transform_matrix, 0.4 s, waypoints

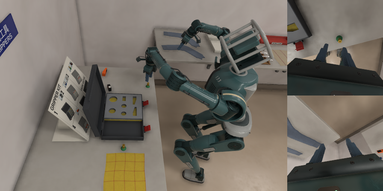R 396 -368 177, 36 -9 -93, 14 99 -4, 65. L 533 4 101, 0 -1 -100, -17 -99 1, 43. Base. Camera 323 1048 999, 15 -69 -71, -95 -30 9
right matrix: -0.923 0.140 0.358 0.396 0.115 0.989 -0.091 -0.368 -0.366 -0.043 -0.929 0.177; gripper: 0.065
left matrix: 0.985 -0.172 -0.002 0.533 -0.172 -0.985 -0.009 0.004 0.000 0.009 -1.000 0.101; gripper: 0.043
base: 0.000 0.000 0.000

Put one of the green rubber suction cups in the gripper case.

right matrix: -0.843 0.403 0.356 0.391 0.362 0.915 -0.179 -0.399 -0.398 -0.022 -0.917 0.170; gripper: 0.062
left matrix: 0.984 -0.180 -0.002 0.535 -0.180 -0.984 -0.009 -0.007 -0.001 0.009 -1.000 0.088; gripper: 0.046
